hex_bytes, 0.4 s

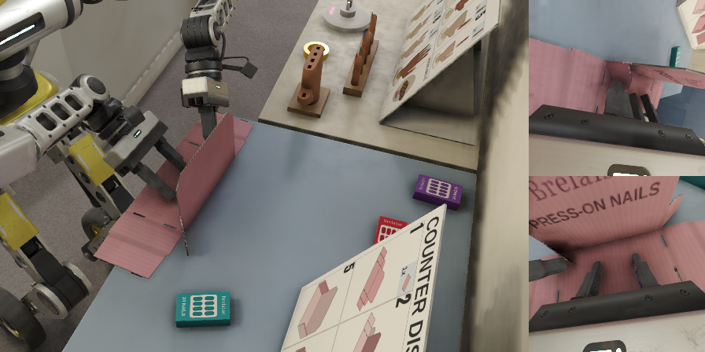R -134 736 672, 71 62 -33, -42 0 -91, 50. L -78 727 753, 12 70 -71, -29 -65 -70, 0. Base. Camera 753, 2 73 68, 100 -3 0

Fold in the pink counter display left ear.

8008008008008008008B984A8738847D58A07D1FFF800800800
